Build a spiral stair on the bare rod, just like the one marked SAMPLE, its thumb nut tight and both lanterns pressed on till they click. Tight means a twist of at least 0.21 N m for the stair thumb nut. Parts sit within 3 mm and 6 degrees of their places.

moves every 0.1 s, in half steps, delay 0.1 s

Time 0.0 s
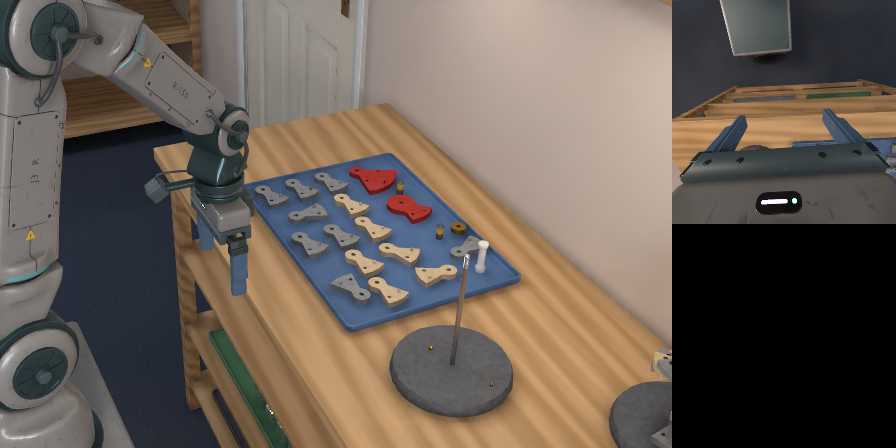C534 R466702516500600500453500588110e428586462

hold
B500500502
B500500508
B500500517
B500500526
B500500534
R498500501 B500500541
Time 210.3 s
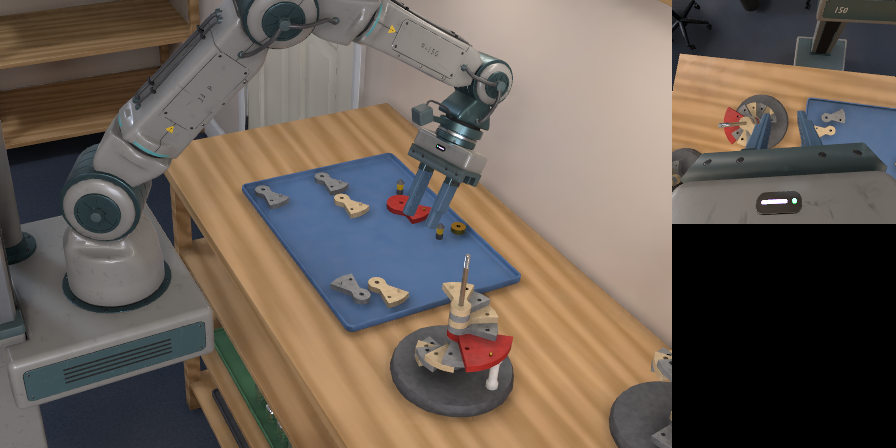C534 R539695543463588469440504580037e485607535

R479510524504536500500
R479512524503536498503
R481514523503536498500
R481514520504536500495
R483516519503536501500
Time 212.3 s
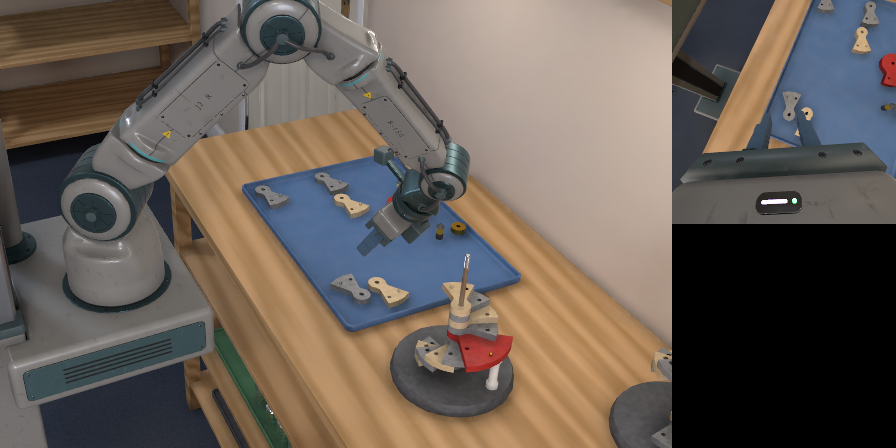C534 R521722563460583539565496576035e487609528

R492536514503536505500
R491536512505534504500
R493536511505534504500
R494536510503536505500
R494540510506534506500
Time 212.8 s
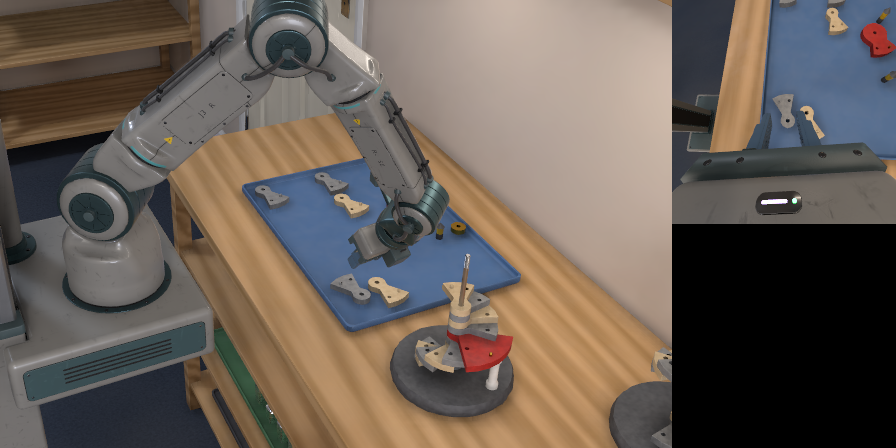C534 R519732566471580553586498551035e490611524

R494544510508530507500
R499544510507522505500
R503540510507514505500
R504536507509508504500
R505534504510504501500
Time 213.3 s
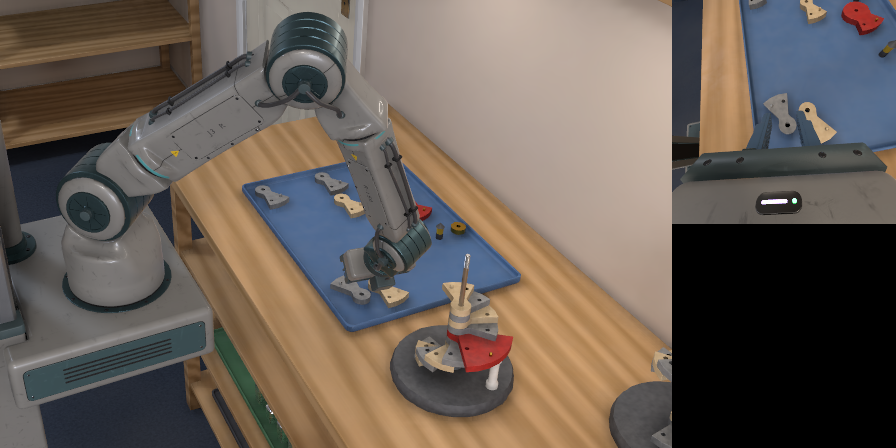C534 R519743569479574563595501531035e496619517

R504524502507502500500
R501512502
R500506500503500501500
R500504500
hold
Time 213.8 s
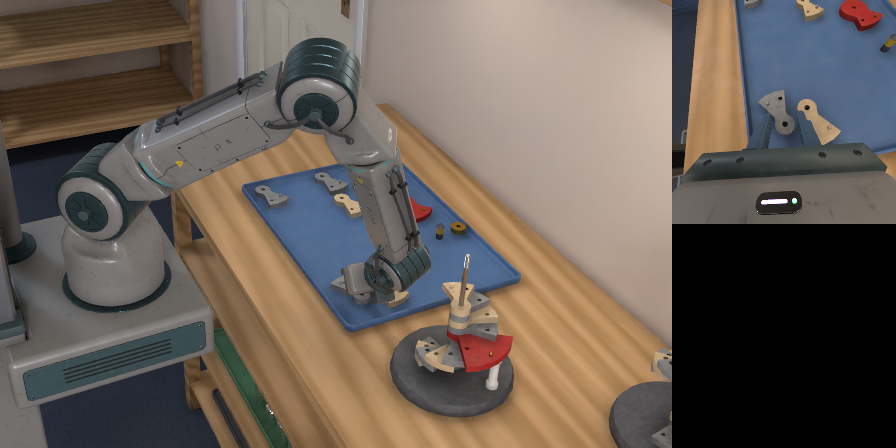C534 R520748570479571567595500530035e500626513

hold
R500500500
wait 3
R500504500
R501508502
R501510502
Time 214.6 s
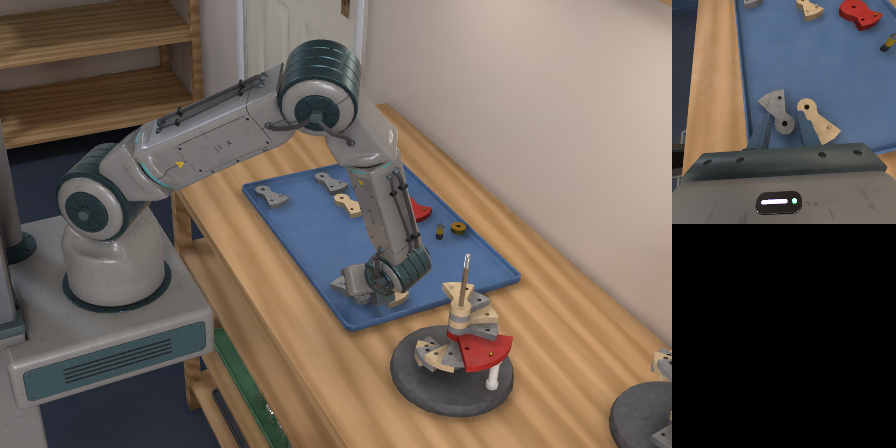C534 R520748570479571567595500530035e501627513

R500512500
R500512500500502500500
R500512500
R499510498
R499506498
